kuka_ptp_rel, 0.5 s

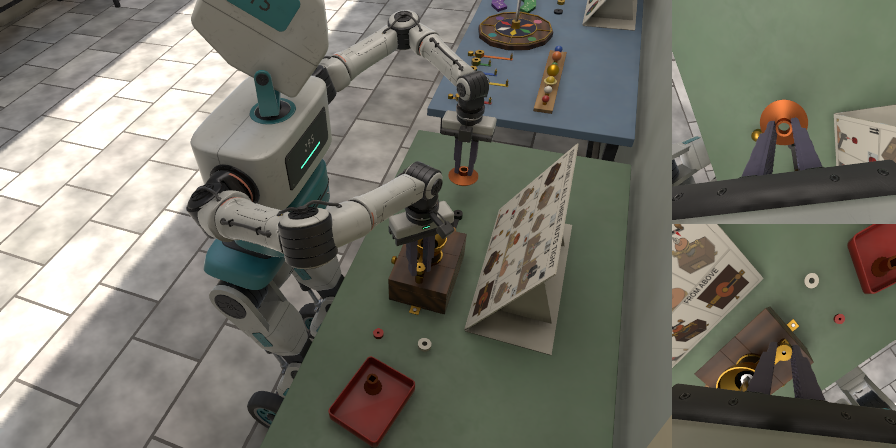R joints 114 22 -112 101 -70 75 120, 431 -71 131, 0 0 -100, -75 -66 0, 23. L joints 108 63 -110 107 97 -85 -47, 436 323 108, 0 0 -100, 100 1 0, 25. Torso joints 326. Base. Camera 650 -856 1093, -33 62 -71, 92 39 -8

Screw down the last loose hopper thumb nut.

R: PTP_REL {A1 1.92, A2 -0.74, A3 -2.35, A4 0.00, A5 1.84, A6 -1.86, A7 25.78}
R: GRIP(38.1)
L: GRIP(13.7)
